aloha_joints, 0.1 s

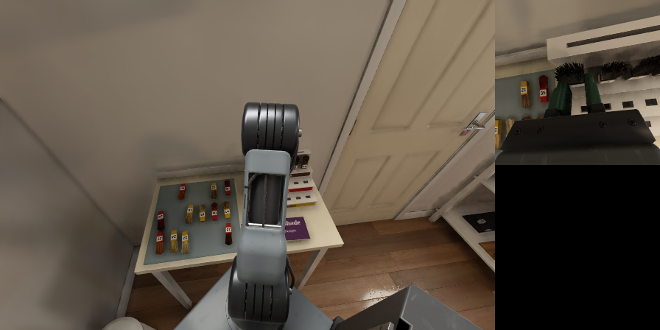R joints 53 28 126 -24 -25 13, 384 -378 163, 58 -49 -65, -64 -76 0, 23. Torso joints 592. Base. Head -48 44. Camera -5 105 783, 48 -53 -70, -74 -67 0
[0.927, 0.496, 2.203, -0.413, -0.444, 0.231, 0.24, 0.592, 0.000, 0.000, 0.000, -0.835, 0.772]

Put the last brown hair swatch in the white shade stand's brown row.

[0.928, 0.505, 2.200, -0.404, -0.451, 0.221, 0.15, 0.592, 0.000, 0.000, 0.000, -0.836, 0.773]
